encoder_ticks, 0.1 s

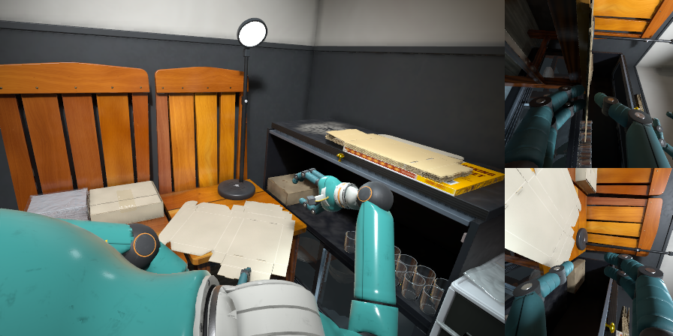R joints 66 41 26 102 70 -76 -33, 694 -279 278, 71 61 -34, 21 28 94, 45, tips 0 -32 146, 12 30 147, -12 30 146. L joints 119 -11 -139 59 17 -94 -34, 597 -153 29, 100 -6 1, -1 1 100, 12, tips 0 17 145, 12 -14 147, -12 -11 147. Torso joints 139. Base. Camera -41 -242 626, 92 13 -37, 17 -98 5
2796,2520,2341,3207,2850,1185,1676,45,0,-32,146,12,30,147,-12,30,146,3398,1923,465,2723,2236,974,1658,12,0,17,145,12,-14,147,-12,-11,147,139,0,0,2048

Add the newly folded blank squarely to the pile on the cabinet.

2796,2520,2341,3207,2850,1185,1676,45,0,-32,146,12,30,147,-12,30,146,3398,1923,465,2722,2236,974,1658,4,0,13,145,12,-9,147,-12,-6,147,139,0,0,2048
